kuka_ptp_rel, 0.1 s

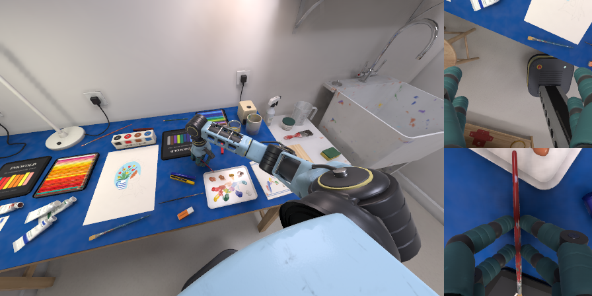R joints 41 28 -42 82 45 -98 -66, 521 -207 30, 0 0 -100, -13 99 0, 3, tips 19 -11 130, 19 9 131, -19 10 131, -19 -10 131. L joints 120 57 -90 87 105 -115 123, 465 328 404, 0 0 -100, 0 -100 0, 112, tips 19 66 131, 19 -66 131, -19 -66 131, -19 66 131. Torso joints 656. Base. Head -34 49. Camera 118 -43 613, 54 -37 -75, -56 -83 0

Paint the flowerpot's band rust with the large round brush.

R: PTP_REL {A1 0.07, A2 0.00, A3 0.16, A4 0.20, A5 0.01, A6 -0.33, A7 0.55}
R: GRIP(0.0)
